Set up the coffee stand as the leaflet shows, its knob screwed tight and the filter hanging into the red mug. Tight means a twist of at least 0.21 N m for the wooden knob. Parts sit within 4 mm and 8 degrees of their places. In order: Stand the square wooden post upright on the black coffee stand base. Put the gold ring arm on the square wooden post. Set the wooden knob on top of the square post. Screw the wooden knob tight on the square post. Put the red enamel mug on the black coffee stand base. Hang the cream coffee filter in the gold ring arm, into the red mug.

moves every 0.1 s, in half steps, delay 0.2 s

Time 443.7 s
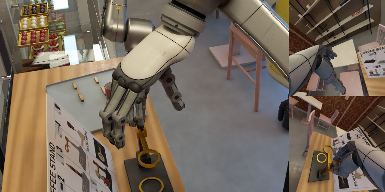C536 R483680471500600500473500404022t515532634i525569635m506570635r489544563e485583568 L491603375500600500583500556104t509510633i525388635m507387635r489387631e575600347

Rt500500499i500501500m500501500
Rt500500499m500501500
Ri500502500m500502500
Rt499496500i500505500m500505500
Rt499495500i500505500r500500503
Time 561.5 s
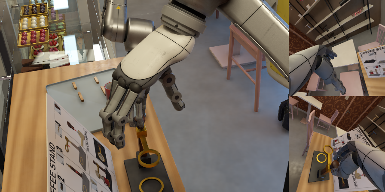C536 R483680471500600500473500404031t515527634i526573635m507574635r489544566e485583568 L491603374500600500583500556104t509510633i525388635m507387635r489387631e575600347

Rr500500504
hold
hold
Rr500500501
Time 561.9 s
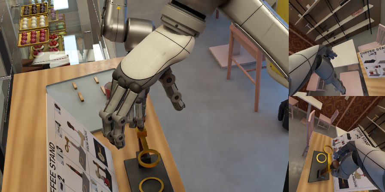C536 R483680471500600500473500404035t514525634i526576635m507576635r489544570e485583568 L491603374500600500583500556104t509510633i525388635m507387635r489387631e575600347

Rt501504500i500498501m500496500r500500501
Rt501505500i500497501m500495500
Rt501505500i500496500m500495500
Rt501504500i500494500m500495500
Rt500502499i500497499m500499499
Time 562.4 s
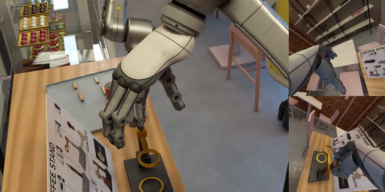C536 R483680471500600500473500404028t515529634i526573636m507572635r489544571e485583568 L491603375500600500583500556104t509510633i525388635m507387635r489387631e575600347

Rt501511497i499495499m499495498r500500498
Rt502520494i499492497m499492496r500500497
Rt501519495r500500497
Rt501515496i499493498m500493498r500500497
Rt501515496r500500497
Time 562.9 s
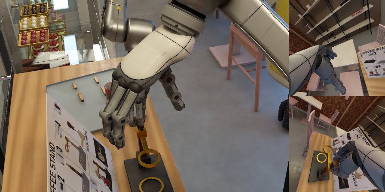C536 R483680471500600500473500404022t515531634i526569635m506570635r489544569e485583568 L491603375500600500583500556104t509510633i525388635m507387635r489387631e575600347

Rt501515496r500500497
Rt501514496r500500497
Rt500514496r500501497
Rt500507498i500497499m500497499r500500499
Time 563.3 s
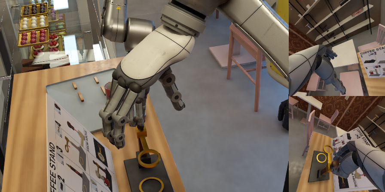C536 R483680471500600500473500404022t515531634i526569635m506570635r489544566e485583568 L491603375500600500583500556104t509510633i525388635m507387635r489387631e575600347

Rt500501500i500501500m500500501r500500502
Rt500499500m500501500
Ri500501500
Ri500501500m500501499
Rt500499500i500502500m500502500
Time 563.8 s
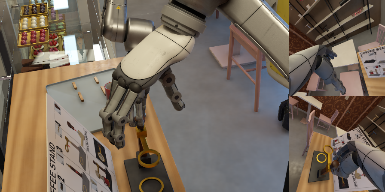C536 R483680471500600500473500404026t515529634i526571635m506571635r489544566e485583568 L491603374500600500583500556104t509510633i525388635m507387635r489387631e575600347

Rt499496500i500504500m500505500
Rm500504500
Rm500503500
Ri500502500r500499503
Rm500501500r500499504
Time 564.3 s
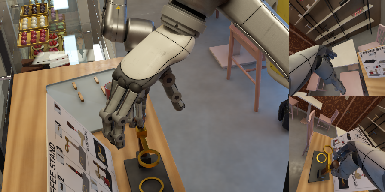C536 R483680471500600500473500404034t514525634i526574635m507576635r489544566e485583568 L491603374500600500583500556104t509510633i525388635m507387635r489387631e575600347

Rr500500504
Rr500500503
hold
Rt501503500i500498500m500497500
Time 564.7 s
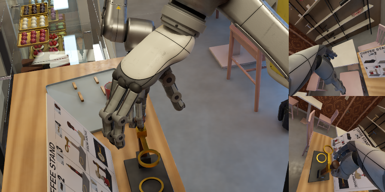C536 R483680471500600500473500404035t514525634i526576635m507577635r489543571e485583568 L491603375500600500583500556104t509510633i525388635m507387635r489387631e575600347

Rt501505500i500496500m500495500
hold
Rt501504500i500496500m500495500
Rt500499500i500496500
Rt500503499i499500500m500499499
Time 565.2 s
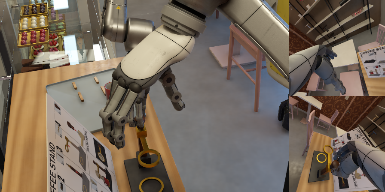C536 R483680471500600500473500404026t515529634i526572635m507571635r489543571e485583568 L491603375500600500583500556104t509510633i525388635m507387635r489387631e575600347

Rt501512497i499497499m500496498r500501498
Rt501514497i499497499m500496498r500500497
Rt501510498i500498499m500497499r500500497
Rt500511497i500496499m500495498r500500497
Rt501513497i499495499m500494498r500500497
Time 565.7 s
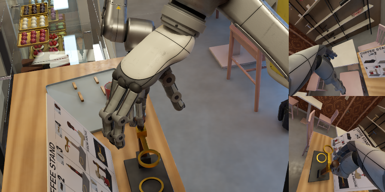C536 R483680471500600500473500404023t515531634i525570635m507571635r489543568e485583568 L491603375500600500583500556104t509510633i525388635m507387635r489387631e575600347

Rt501514496i499494499m500493498r500500497
Rt501516495i499493498m500492497r500500497
Rt500508498i500497499m500496499r500500499
Rt500499500i500501500m500501500r500500502
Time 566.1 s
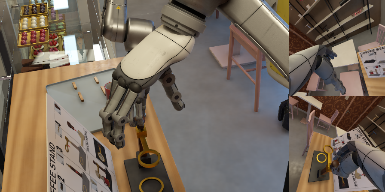C536 R483680471500600500473500404022t515532634i525570635m507570635r489544564e485583568 L491603375500600500583500556104t509510633i525388635m507387635r489387631e575600347

hold
Ri500501500m500501500
Rt500500499i500501500m500501500
Rt500499500i500502500m500502500
Rt500497500i500504500m500504500
Ri500502500
Ri500501500m500502500
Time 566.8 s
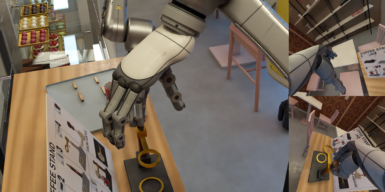C536 R483680471500600500473500404028t515528634i525572635m507573635r489544567e485583568 L491603374500600500583500556104t509510633i525388635m507387635r489387631e575600347

Rt500498500i500501500m500501500r500500502
Ri500502500m500501500r500500503
Rr500500504
hold
hold
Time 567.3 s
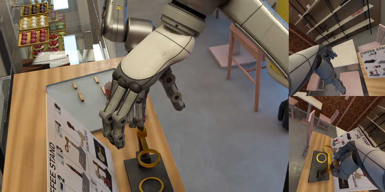C536 R483680471500600500473500404034t514526634i525575635m507576635r489544569e485583568 L491603374500600500583500556104t509510633i525388635m507387635r489387631e575600347

Rt500503500i500498500m500497500
Rt501504500i500497500m500496500
Rm500496500
Rt500503500i500497500m500496500
Rt500503500i500497500m500496500
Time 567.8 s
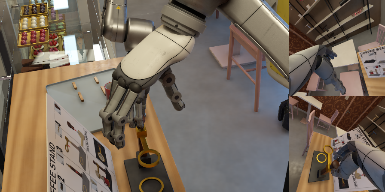C536 R483680471500600500473500404029t515528634i525574635m507573635r489544571e485583568 L491603374500600500583500556104t509510633i525388635m507387635r489387631e575600347

Rt500498500
Rt500499500i500500501m500500501
Rt500507499i500499500m500497499r500500499
Rt501516496i499495498m500493497r500500497
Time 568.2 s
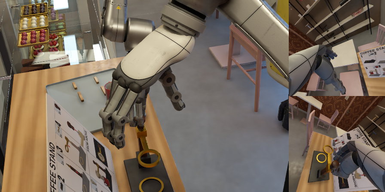C536 R483680471500600500473500404027t515528634i525571635m507570635r489544571e485583568 L491603374500600500583500556104t509510633i525388635m507387635r489387631e575600347

Rt502522494i499491497m499490496
Rt501517495i499494498m499492496r500500497
Rt501515496m500492497r500500497
Rt501515496m500492497r500500497
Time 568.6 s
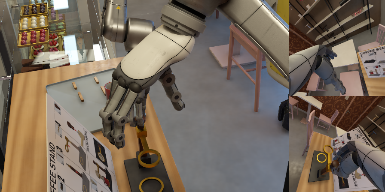C536 R483680471500600500473500404022t515532634i525570634m506569635r489544568e485583568 L491603375500600500583500556104t509510633i525388635m507387635r489387631e575600347

Rt501515496r500500497
Rt501515496r500501497
Rt500508498i500497499m500496498r500500499
Rt500501500i501500500m501500500r500500502
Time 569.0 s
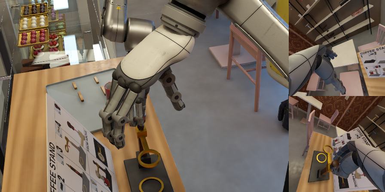C536 R483680471500600500473500404022t515531634i525570634m506569635r489544564e485583568 L491603375500600500583500556104t509510633i525388635m507387635r489387631e575600347

Rt500499500i500501500m500501500
hold
Rt500499500i499501500m500501500
Ri500502500m500501500
Rt500497500i500504500m500504500
Rt500497499i500502500
hold
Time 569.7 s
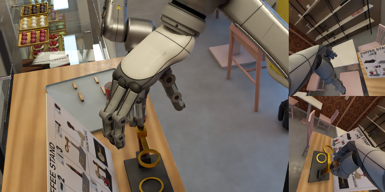C536 R483680471500600500473500404027t515528634i525571635m507571635r489544566e485583568 L491603374500600500583500556104t509510633i525388635m507387635r489387631e575600347

Rt500499500i500501500m500502500r500500502
Rt500499501i500502501m500502500r500499504
hold
Rr500500503
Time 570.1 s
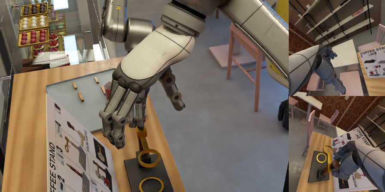C536 R483680471500600500473500404033t515526633i525574635m507575635r489544567e485583568 L491603374500600500583500556104t509510633i525388635m507387635r489387631e575600347

Ri500501500
Rt501504500i500497500m500497500
Rt501506500i500495500m500495500r500500501
hold
Rt501504500i500495500m500495500
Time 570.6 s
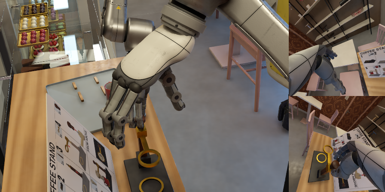C536 R483680471500600500473500404032t515527634i525575636m507575635r489544571e485583568 L491603374500600500583500556104t509510633i525388635m507387635r489387631e575600347

Rt500503499i500499499m500500499
Rt501510497i500496498m500497498r500500498
Rt502519494i499492497m500493497r500500497
Rt502523493i499490497m500491497r500500497
Rt502522493r500500497
